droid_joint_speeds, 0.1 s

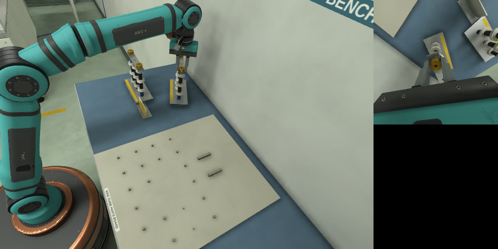R joints 7 17 68 0 95 -52, 819 -92 199, 0 0 -100, -71 70 0, 25. Base. Camera 304 -654 701, 48 45 -75, 76 -64 10

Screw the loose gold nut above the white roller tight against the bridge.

[0.00, 0.00, 0.00, 0.01, 0.01, 2.02, 1.00, 0.000, 0.000, 0.00]
